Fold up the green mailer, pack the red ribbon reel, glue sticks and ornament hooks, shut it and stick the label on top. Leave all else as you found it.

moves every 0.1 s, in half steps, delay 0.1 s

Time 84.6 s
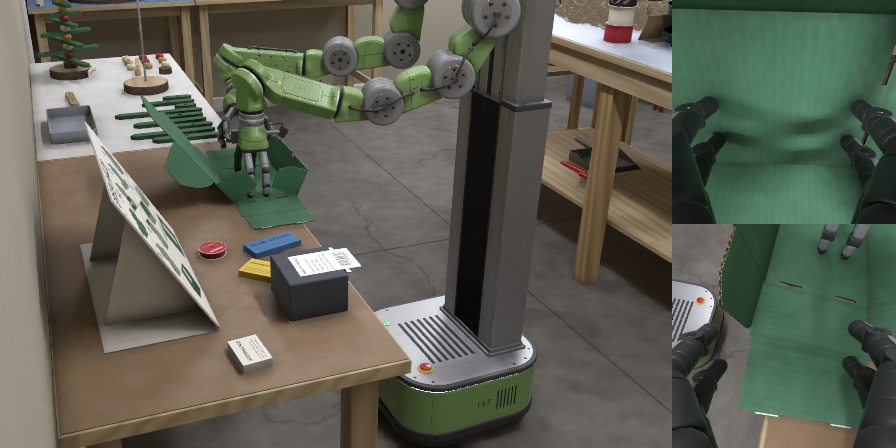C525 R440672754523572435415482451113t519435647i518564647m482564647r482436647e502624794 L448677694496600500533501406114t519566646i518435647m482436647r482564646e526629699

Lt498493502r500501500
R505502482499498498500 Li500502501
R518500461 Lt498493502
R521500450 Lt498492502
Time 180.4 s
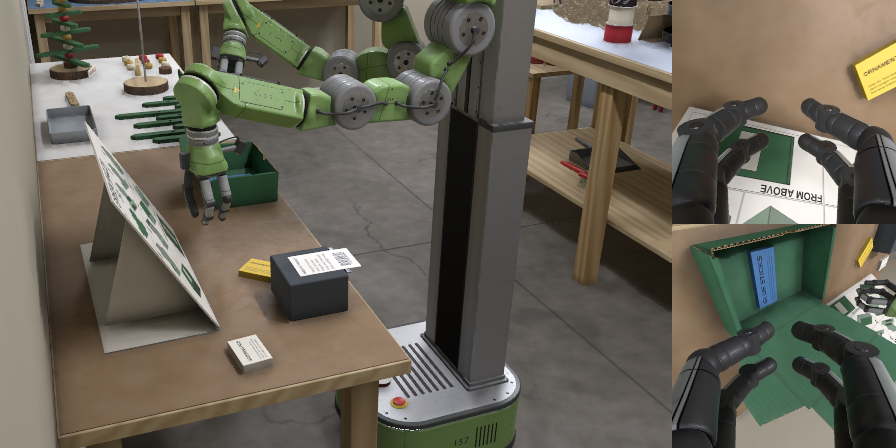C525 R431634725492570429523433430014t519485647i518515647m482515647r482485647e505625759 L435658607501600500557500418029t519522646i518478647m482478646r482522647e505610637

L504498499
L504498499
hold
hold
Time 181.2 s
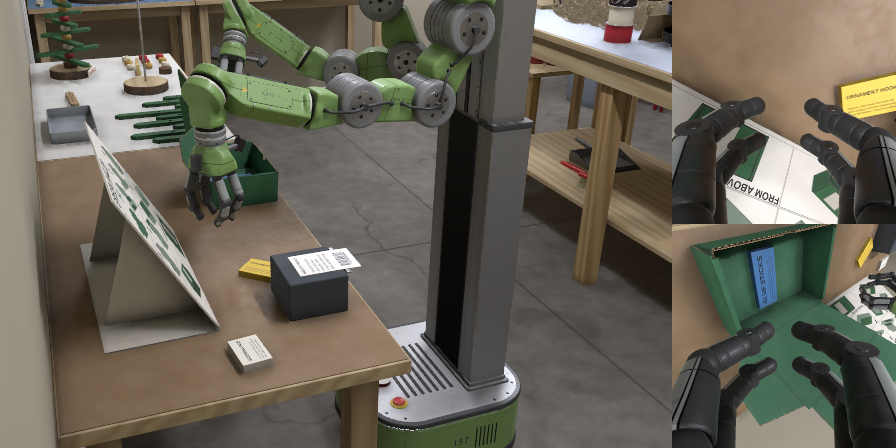C525 R431634725492570429523432430014t519485647i518515647m482515647r482485647e505625759 L440657602500600500585500447034t519525646i518475647m482475646r482524647e509610637

L546496466500398500500t500506500i500493500m500494500r500507500e528494490
L546494466500398500500t500502500i500497500m500497500r500503500
L546494466500400500500t500508500i500492500m500492500r500508500
L545496468502404499500t500502500i500498500m500497500r500503500e524496489
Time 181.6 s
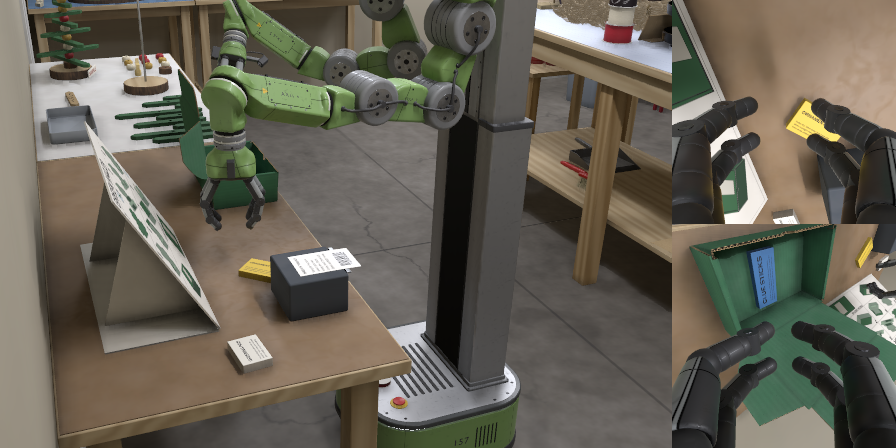C525 R432634725492570429523433430014t519485647i518515647m482515647r482485647e505625759 L451656594499600500598500522046t519531647i518469647m482469646r482531647e516608635

L543496471502408499500t500506500i500493500m500493500r500507500e520502490
L542498471500412500500t500502500i500497500m500497500r500503500e518502491
L538498474499418498500t500507500i500492500m500493500r500508500e519498492
L533498478499428498500t500511500i500489500m500489500r500511500e512504492
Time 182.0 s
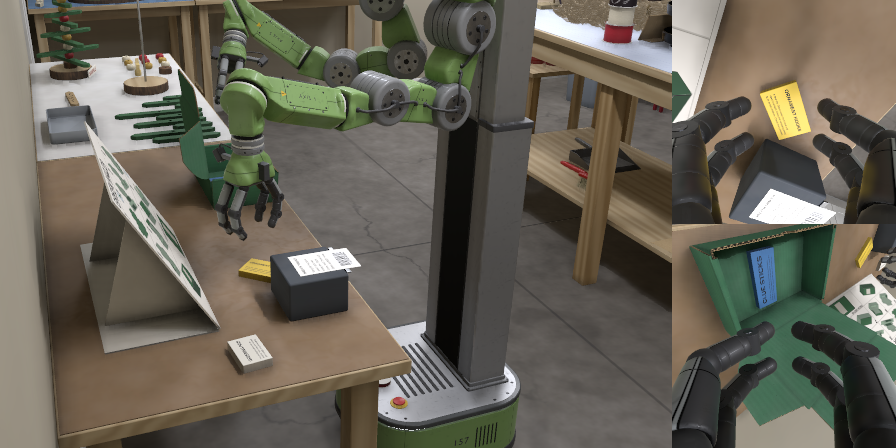C525 R432634725492570429523433430014t519485647i518515647m482515647r482485647e505625759 L460656587499600501561500579058t519537646i518463647m482463646r482537647e521607633

L521496487500458500500t500511500i500489500m500489500r500511500e507506494
Lm500492500
Lt500503500
hold
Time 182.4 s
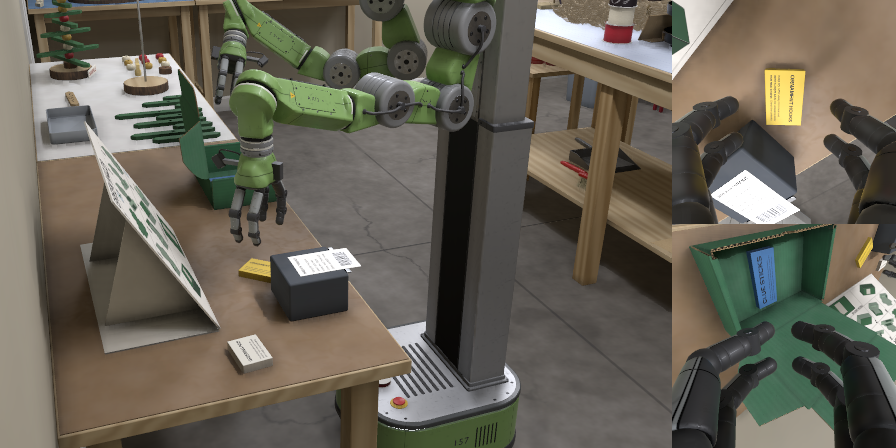C525 R432634725492570429523433430014t519485647i518515647m482515647r482485647e505625759 L463656585499600501538500592080t519548647i518452647m482452647r482548647e523608632

Lr500501500
hold
L504516499500498500500
L505548496
L503572497
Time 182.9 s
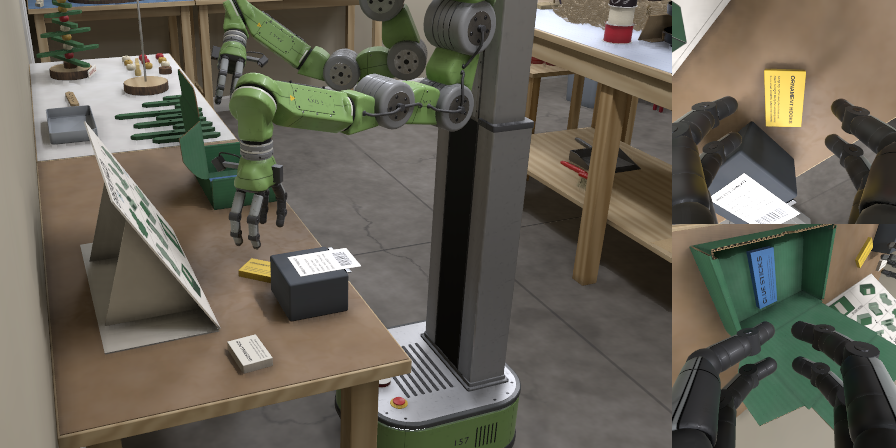C525 R432634725492570429523433430014t519485647i518515647m482515647r482485647e505625759 L463659584499600501538500593081t519549647i518451647m482451647r482549647e523609632

L502578499
L502566499498500501500t500495500i500504500m500505500r500495500
L500546500
L501528502t500490500i500509500m500510500r500491500
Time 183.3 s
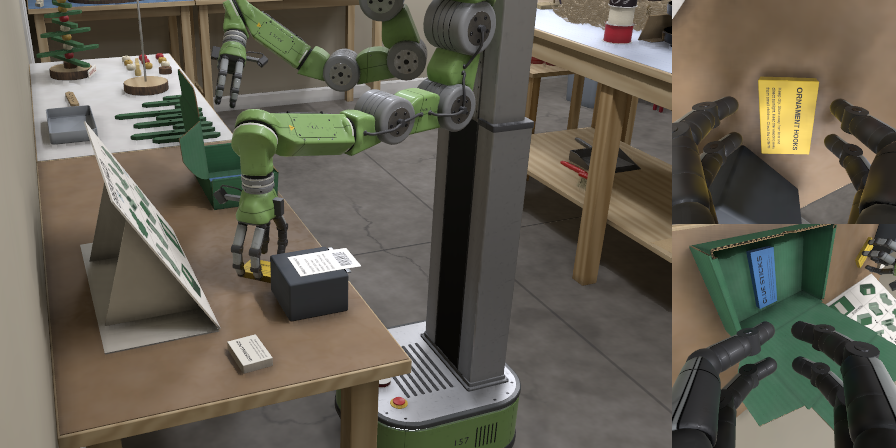C525 R431634725492570430523433430014t519485647i518515647m482515647r482485647e505625759 L464674584500600501538499593077t519546647i518453647m482453647r482547647e524617632

L502514501t500490500i500511500m500511500r500489500
L502508501t500498500i500506500m500507500r500493500
Lt500487498i500522496m500522496r500477496
Lt500497500i500503500m500502500r500498500
